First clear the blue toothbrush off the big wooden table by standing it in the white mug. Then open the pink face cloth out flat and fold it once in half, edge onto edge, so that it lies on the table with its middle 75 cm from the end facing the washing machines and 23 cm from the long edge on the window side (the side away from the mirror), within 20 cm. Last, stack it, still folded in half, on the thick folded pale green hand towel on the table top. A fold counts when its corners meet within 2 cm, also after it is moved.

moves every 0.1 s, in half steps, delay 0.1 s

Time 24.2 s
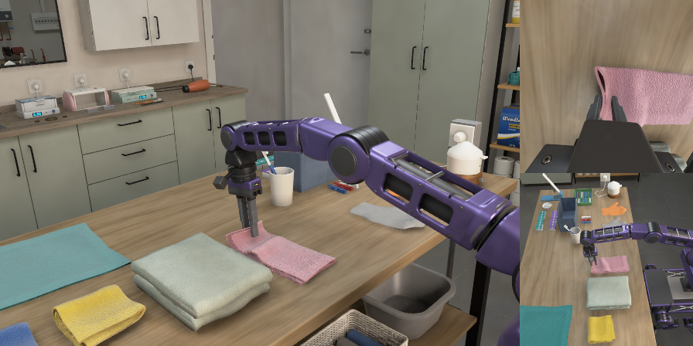C519 R488632510506600495574492433018e543559448

R501468482510460510500
R507478466506442502505
R511482456504430496500
R513486452502424494505
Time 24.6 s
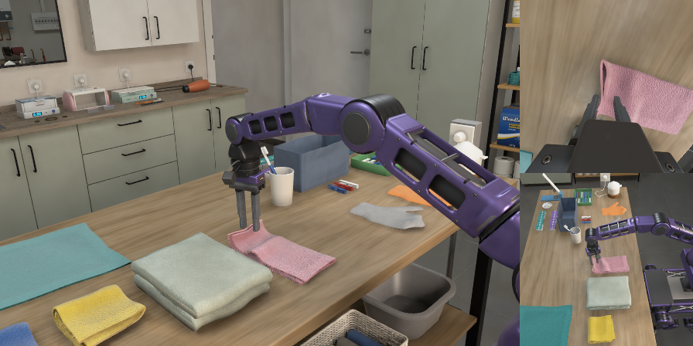C519 R489626505502600502592499460027e548542441

R515488452502424494500
R515490452500424492504
R515492452500424490500
R515498452500424490500
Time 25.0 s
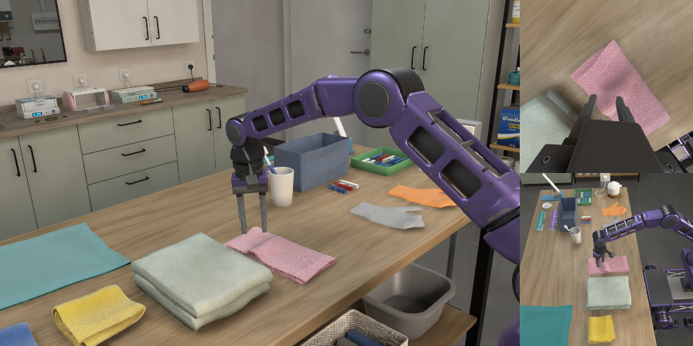C519 R492624495505600506599494516036e552532435

R515502452498424490500
R513508456498430490500
R511510466498444490500
R507510476498462492500
